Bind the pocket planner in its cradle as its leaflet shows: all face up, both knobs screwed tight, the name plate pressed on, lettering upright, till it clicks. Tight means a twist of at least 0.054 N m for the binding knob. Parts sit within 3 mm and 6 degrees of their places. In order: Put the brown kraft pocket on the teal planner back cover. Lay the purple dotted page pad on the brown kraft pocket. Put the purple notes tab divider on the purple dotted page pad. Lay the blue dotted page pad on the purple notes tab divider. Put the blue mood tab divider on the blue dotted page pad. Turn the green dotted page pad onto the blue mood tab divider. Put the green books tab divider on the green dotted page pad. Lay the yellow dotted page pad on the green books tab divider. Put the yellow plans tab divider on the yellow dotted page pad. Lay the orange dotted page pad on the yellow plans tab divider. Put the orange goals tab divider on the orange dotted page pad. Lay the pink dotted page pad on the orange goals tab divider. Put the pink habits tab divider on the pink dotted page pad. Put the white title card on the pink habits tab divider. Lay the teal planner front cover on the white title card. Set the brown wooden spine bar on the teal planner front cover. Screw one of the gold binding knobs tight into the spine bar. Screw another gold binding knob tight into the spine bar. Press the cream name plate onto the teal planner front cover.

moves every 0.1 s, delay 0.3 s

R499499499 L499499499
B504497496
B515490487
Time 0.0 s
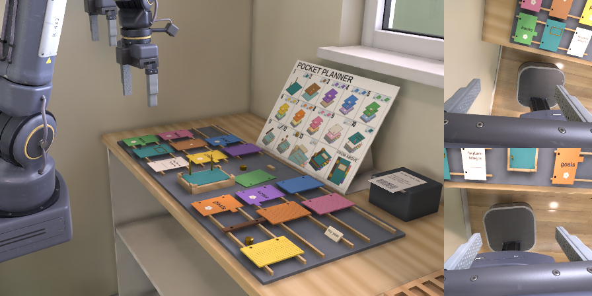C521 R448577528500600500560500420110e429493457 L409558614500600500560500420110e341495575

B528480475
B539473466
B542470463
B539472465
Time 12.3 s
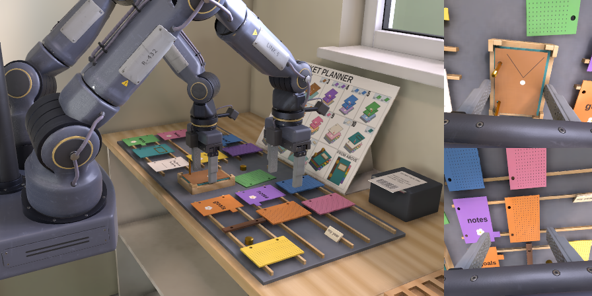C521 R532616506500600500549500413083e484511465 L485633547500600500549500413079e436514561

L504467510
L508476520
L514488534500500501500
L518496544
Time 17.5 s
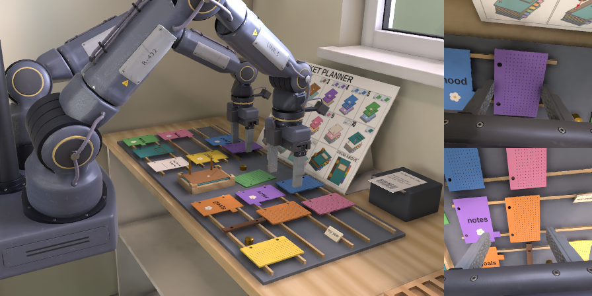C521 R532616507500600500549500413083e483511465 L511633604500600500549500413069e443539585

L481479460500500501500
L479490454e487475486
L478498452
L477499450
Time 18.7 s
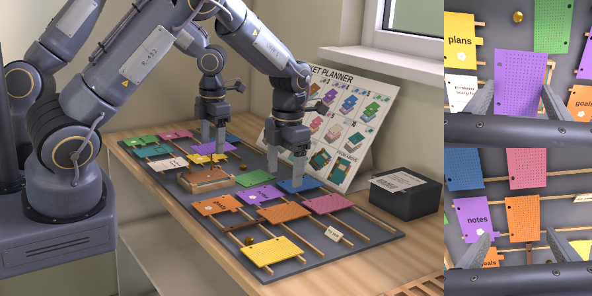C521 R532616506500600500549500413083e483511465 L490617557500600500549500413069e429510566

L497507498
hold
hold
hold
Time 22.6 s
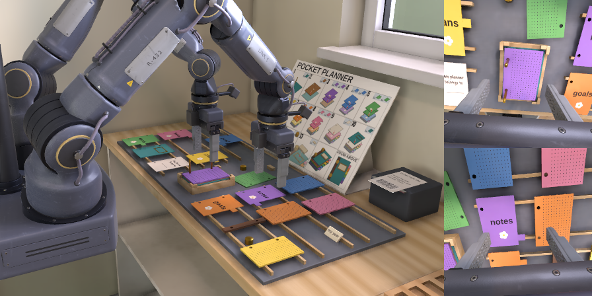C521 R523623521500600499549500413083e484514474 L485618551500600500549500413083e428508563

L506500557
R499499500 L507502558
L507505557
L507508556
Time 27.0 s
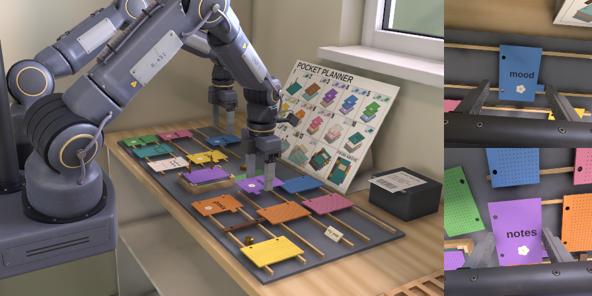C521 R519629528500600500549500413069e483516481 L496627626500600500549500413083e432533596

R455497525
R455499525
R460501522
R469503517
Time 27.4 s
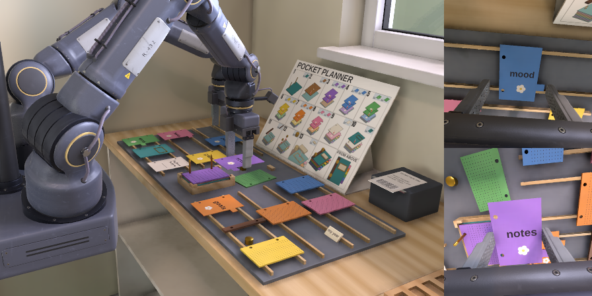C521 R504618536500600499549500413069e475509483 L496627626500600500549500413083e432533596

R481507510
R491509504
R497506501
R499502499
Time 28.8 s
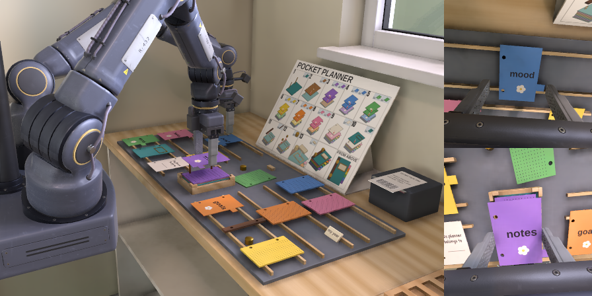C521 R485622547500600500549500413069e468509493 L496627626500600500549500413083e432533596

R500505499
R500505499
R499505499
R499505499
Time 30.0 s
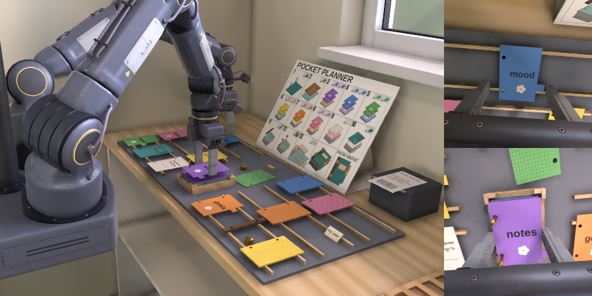C521 R485629547500600499549500413069e469512496 L496627626500600500548500413083e432533596

R499505499501500500510
R500504499
R500503499
hold
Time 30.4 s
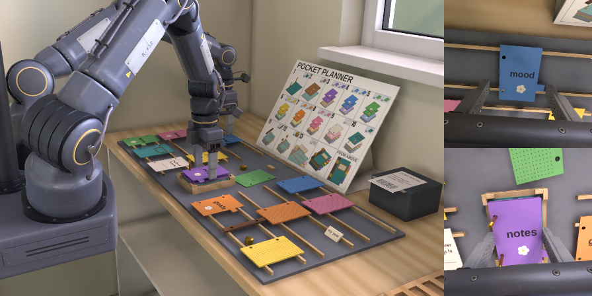C521 R485631547500600500549500413069e470513497 L496627626500600500549500413083e432533596

hold
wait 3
R499493499e503499496
R499486499
R500474499
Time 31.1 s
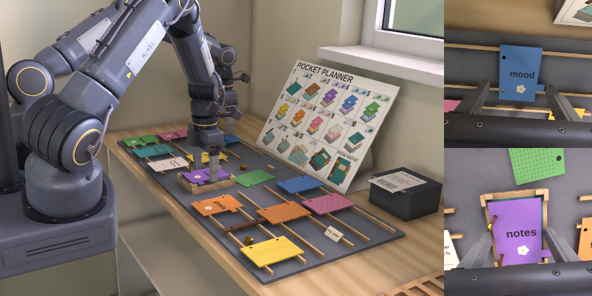C521 R485632547500600500549500413079e470514498 L496627626500600500549500413083e432533596

R502467499500500500504
R511469499
R522477498
R537488497
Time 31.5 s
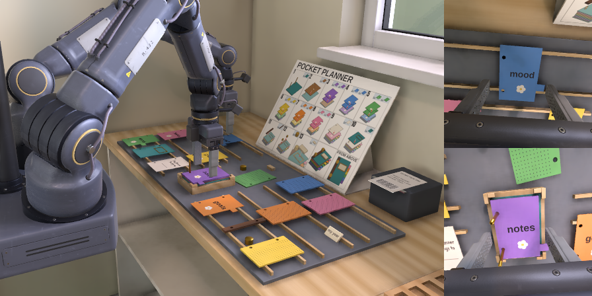C521 R485627547500600500549500413079e470511494 L496627626500600500548500413083e432533596

R547496496
R552501495
R553503496500499500500
R554505496
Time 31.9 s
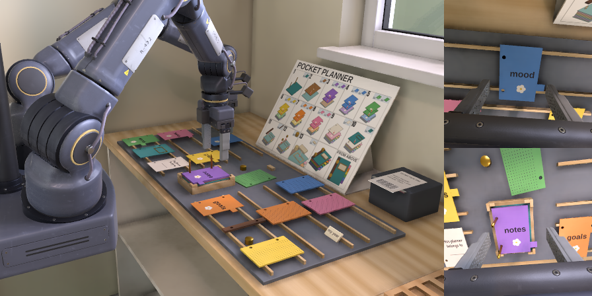C521 R494617547500600500549500413083e472509489 L496627626500600500548500413083e432533596

R552508496
R553511495
R550513496
R547513496
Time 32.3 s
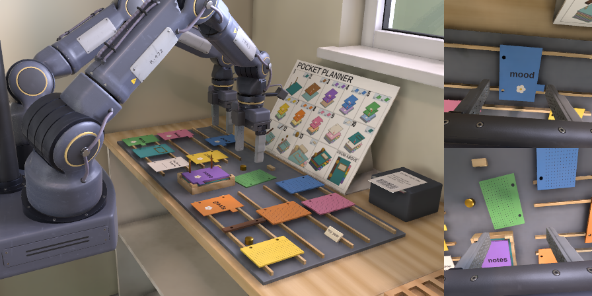C521 R516618545499600500549500413083e481517489 L496627626500600500549500413083e432533596

R541512497
R530509497
R519506498
R509502499
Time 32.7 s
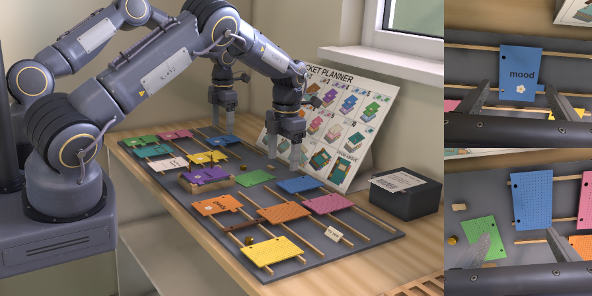C521 R537623544499600500549500413083e490530491 L496627626500600500549500413083e432533596

hold
hold
hold
R498504498
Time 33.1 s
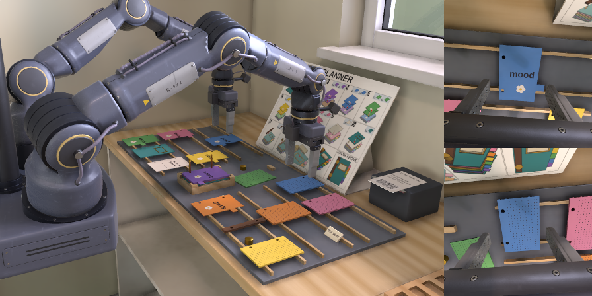C521 R547626543499600500549500413083e494538492 L496627626500600500548500413083e432533596

R498510497
R499517496
R499519496
R498518497
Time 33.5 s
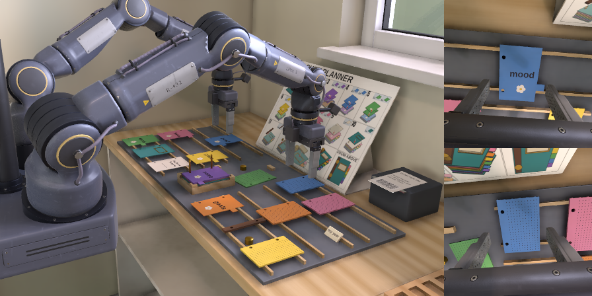C521 R546628543500600500549500413083e494538492 L496627626500600500548500413083e432533596

R499513499
R499507500
hold
hold
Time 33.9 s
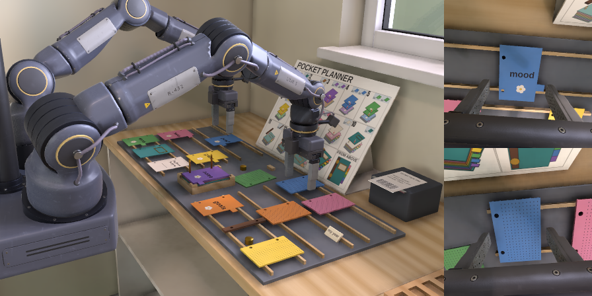C521 R546635542499600500549500413083e496541493 L496627626500600500548500413083e432533596

R499499499500500500478
hold
hold
hold
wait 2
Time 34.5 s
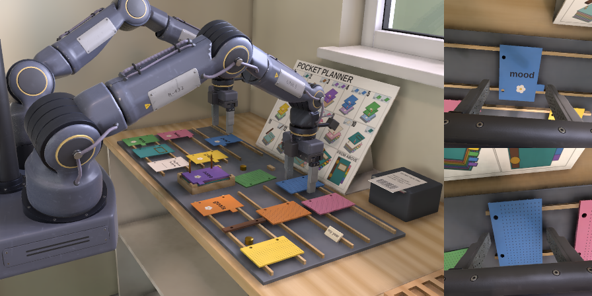C521 R546636542500600500549500413083e496542493 L496627626500600500549500413083e432533596

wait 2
R500499499500500500490
hold
R499498499
R499493500
R499486500
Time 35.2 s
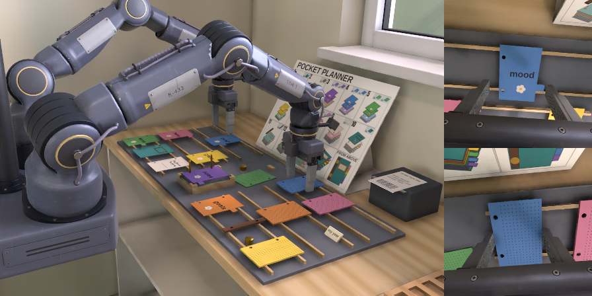C521 R546636542499600500549500413069e496542493 L496627626500600500548500413083e432533596

R496474500
R490464500
R478461501
R467467501
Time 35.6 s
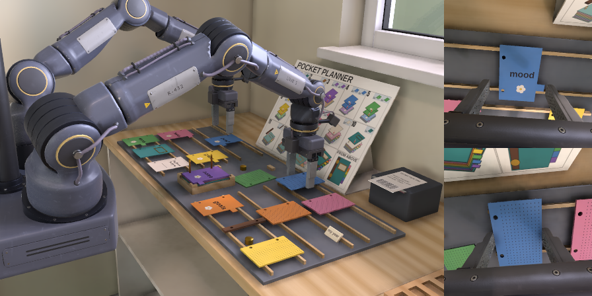C521 R546633542500600500549500413069e495541493 L496627626500600500549500413083e432533596

R457479503
R451489504
R448497503
R446498504
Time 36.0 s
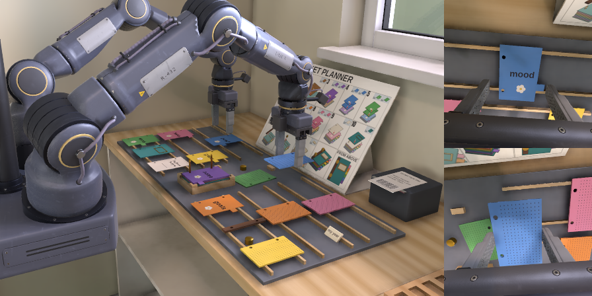C521 R536619543500600500549500413069e490528490 L496627626500600500549500413083e432533596

R446499504
R446499504e482485500
R447499503
R448499504
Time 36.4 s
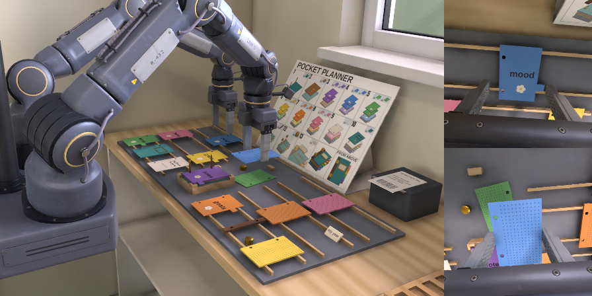C521 R515617545500600500549500413069e481517489 L496627626500600500549500413083e432533596

R455500503
R464503502
R480506501
R490509500
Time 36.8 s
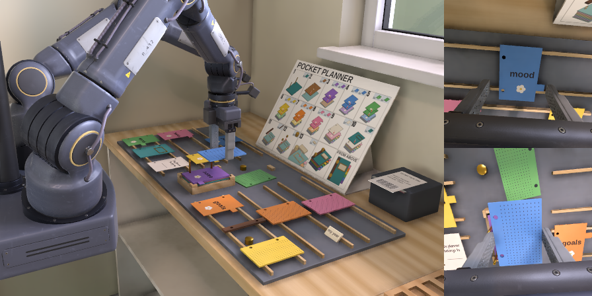C521 R493617547500600500549500413069e472510489 L496627626500600500548500413083e432533596

R496507499
hold
hold
hold
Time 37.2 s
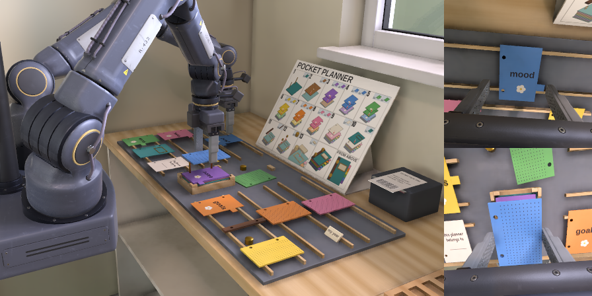C521 R486620547500600500549500413069e469509491 L496627626500600500548500413083e432534596

R500501499
R500503499
R500504499
R500503499
R500503499
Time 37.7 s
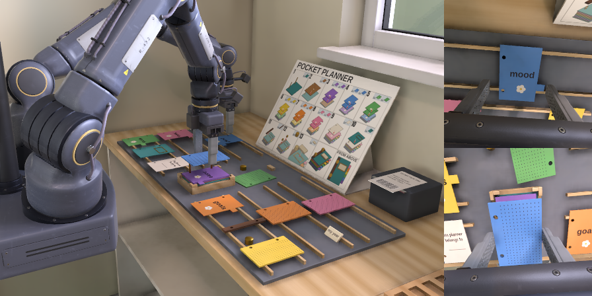C521 R485621547499600500549500413069e469509492 L496627626500600500549500413083e432533596

R499504499
R499505499
R499505499
R500505499
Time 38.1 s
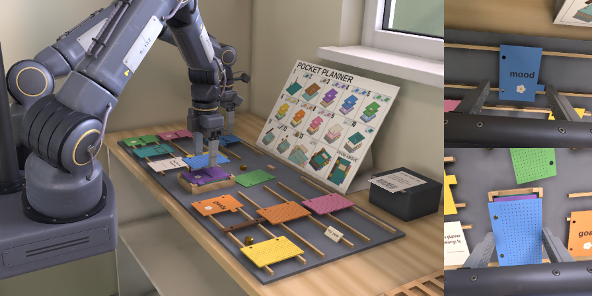C521 R485623547499600500549500413069e469510492 L496627626500600500549500413083e432533596

R500505499
R500505499
R499505499
R499505499
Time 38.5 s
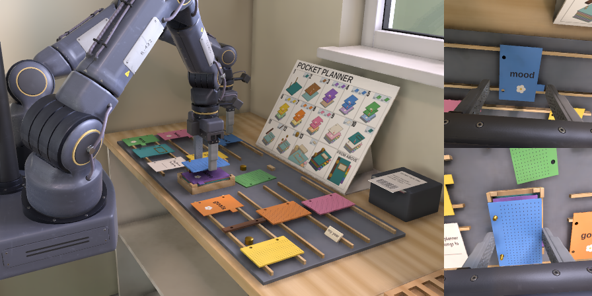C521 R485625547499600500549500413069e470511494 L496627626500600500549500413083e432533596

R499505499
R500505499
R500505499
R500505499
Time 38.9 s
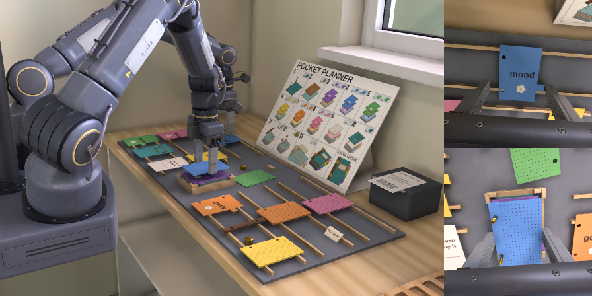C521 R485627547499600500549500413069e470512495 L496627626500600500548500413083e432533596

R499505499500500500514
R499505499500500500510
R500504500
R500502499
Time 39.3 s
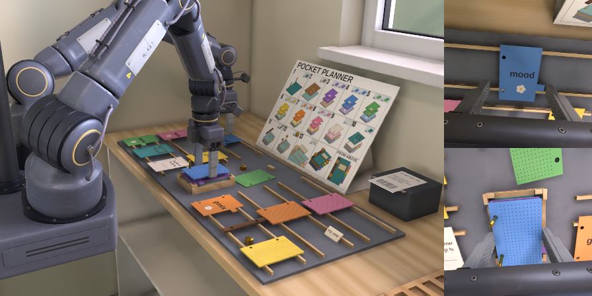C521 R485630547499600500549500413069e471513496 L496627626500600500549500413083e432533596

hold
R499500499
hold
hold
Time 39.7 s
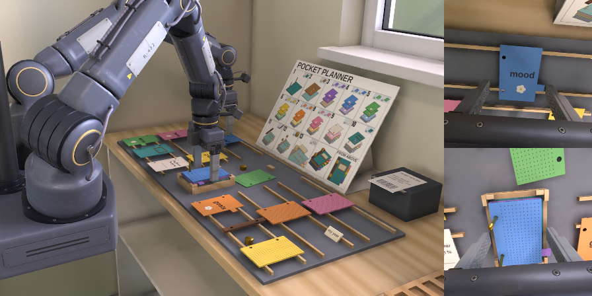C521 R485631547499600500549500413079e471514497 L496627626500600500548500413083e432533596

hold
R500492499 L500505499
R500484499 L501511499500499500500
R500473498 L501516500
R501466495500500499504 L501518500
R506470484 L500517499
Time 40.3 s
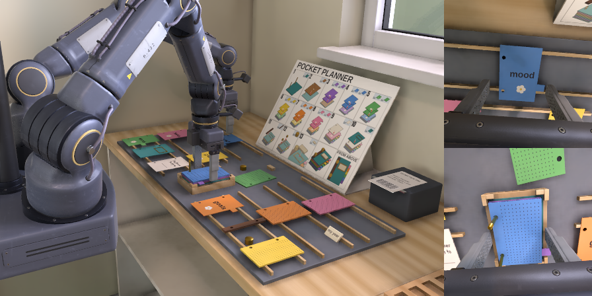C521 R485631547499600500549500413079e471514497 L496627626500600500548500413083e432534596

R512481472 L499512499500500500478
R519491459 L499507499
R522497452
R524500448 L500499499
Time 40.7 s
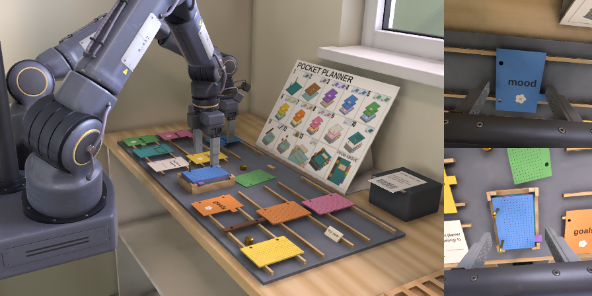C521 R486620546500600500549500413079e468507489 L496634626500600500549500413083e434538596

R523500448
R523501448
R524502447
R523504448
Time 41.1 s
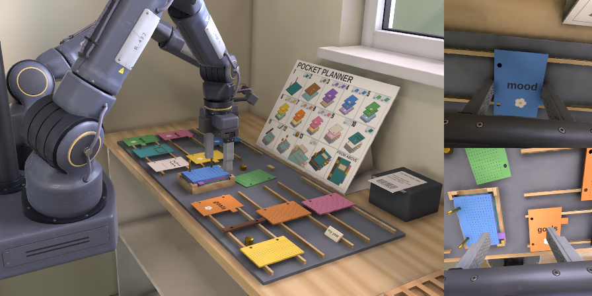C521 R495617526500600500549500413083e470503476 L496637626499600500549500413069e435539597

R524506448
R523508448
R524509449
R523510449
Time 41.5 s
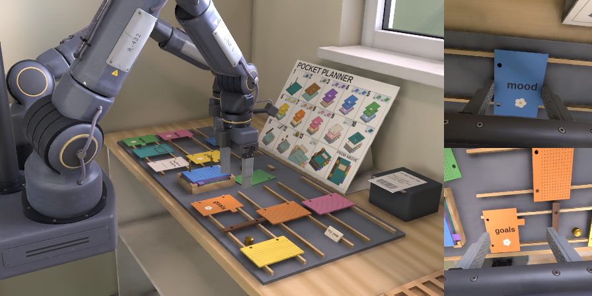C521 R505618505500600500549500413083e472502462 L496637626499600500549500413069e435539597

R523510449 L499498500
R522510453 L499493500
R520509457 L499484499
R514507468 L499470494
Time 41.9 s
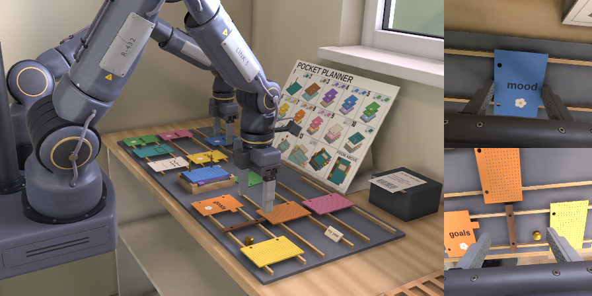C521 R515622484500600500549500413083e474504453 L496637626499600500549500413069e435539597

R508504480 L498461488
R503501491 L495461474
L493470461500500500500e487468485
L492482451
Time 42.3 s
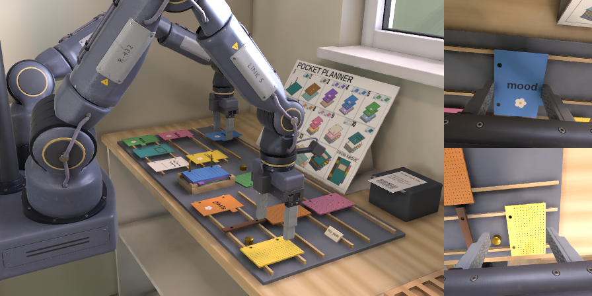C521 R523626468500600500549500413083e478507446 L496632626499600500549500413069e433536596

L492492448
L492498444
L491499443
L491499443
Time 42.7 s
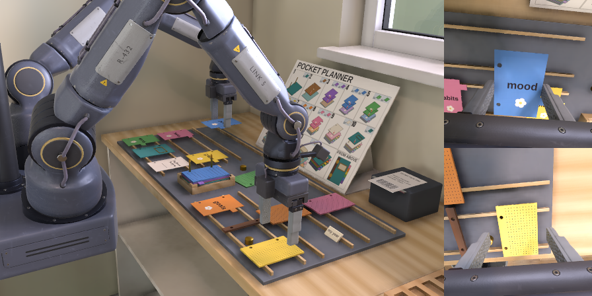C521 R524626464500600500549500413083e478507445 L494618611500600500549500413069e428522590

L491499443
L491500443
L491500442
L491499443
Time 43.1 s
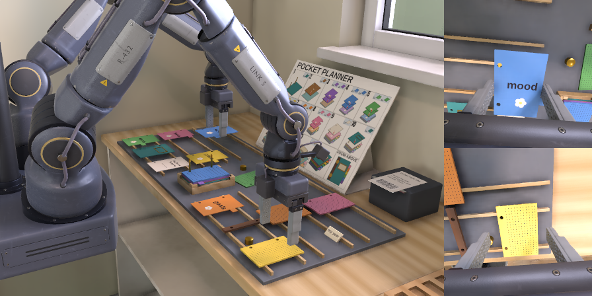C521 R524626464500600500549500413083e478507445 L491617591500600500549500413069e427514580

L491499444
L493500451
L494502460
L496506475
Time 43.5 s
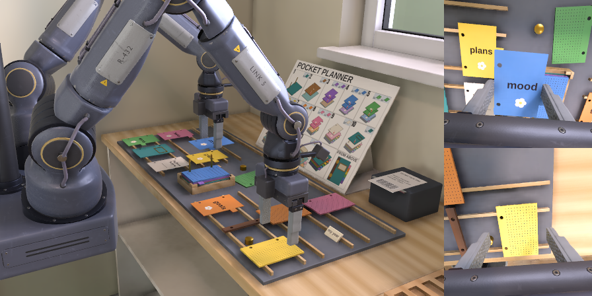C521 R524626464500600500549500413083e478507445 L488618564500600500549500413069e427509570

L497509489
L498507497
hold
R499499500
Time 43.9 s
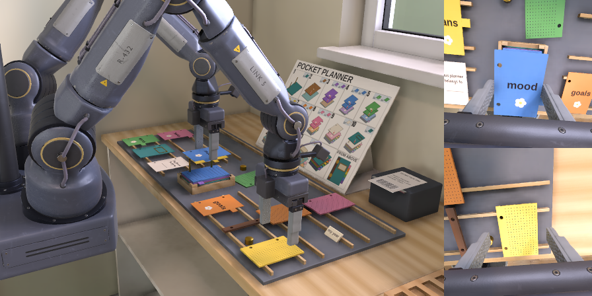C521 R524626464500600500549500413083e478507445 L486619547500600500549500413069e429508562

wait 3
L499500501
L499500502
hold
hold
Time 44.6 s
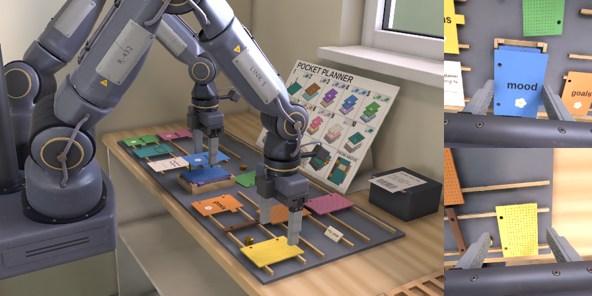C521 R525626464500600500549500413083e478507445 L485621547499600500549500413069e430509561

hold
L498500500
L498502499
L498503499
L498503499
L499503500
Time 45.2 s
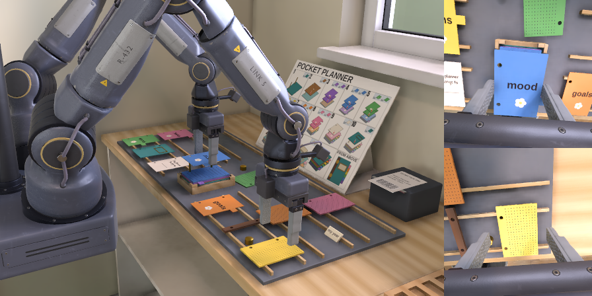C521 R525626464500600500549500413083e478507445 L485621547500600500549500413069e430509562

L499504500
L499505501
L499505501
L499505500
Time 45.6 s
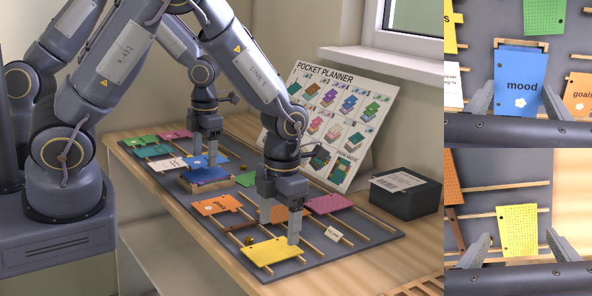C521 R525626464500600500549500413083e478507445 L485622547499600500549500413069e431509561

L499505500
L498505500
L498506500
L499506500
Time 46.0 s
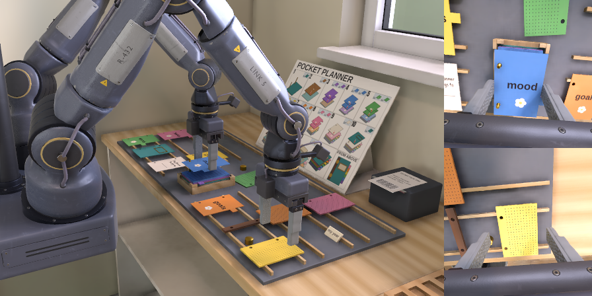C521 R525626464500600500549500413083e478507445 L485625547500600500549500413069e432510561

L499505501
L499505501
L499505500
L499505500500500499514
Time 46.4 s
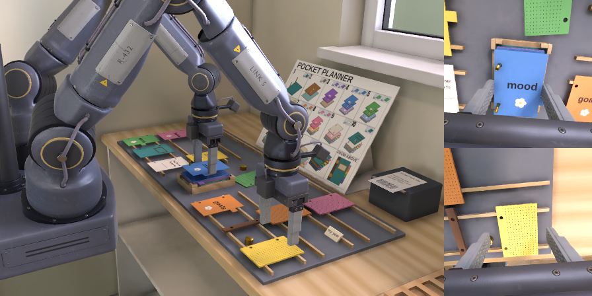C521 R525626464500600500549500413083e478507445 L485627547499600500549500413069e433512561

L499504500500500499510
L499503500
L499502500
hold
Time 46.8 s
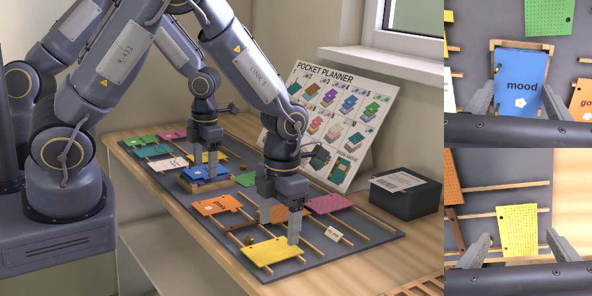C521 R525626464500600500549500413083e478507445 L485630547499600500549500413069e434513561

hold
hold
hold
hold
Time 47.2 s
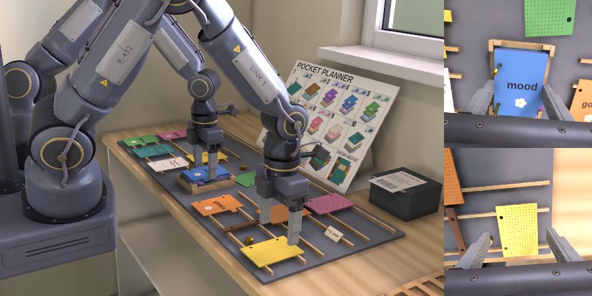C521 R525626464500600500549500413083e478507445 L485631547500600500549500413069e435513560

hold
L499492500
L499484500
L500474500
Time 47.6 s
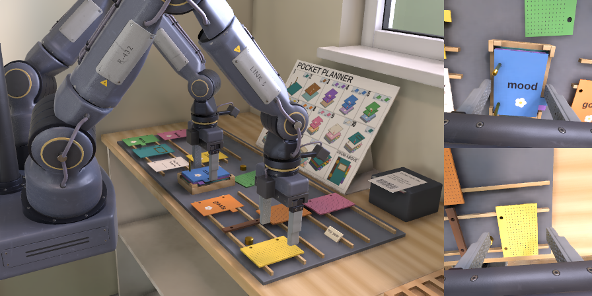C521 R525627464500600500549500413083e478507445 L485631547500600500549500413079e435513560

L501469501500501500504
L503474502500504500500
L505485502500509500500
L505493502500514500500
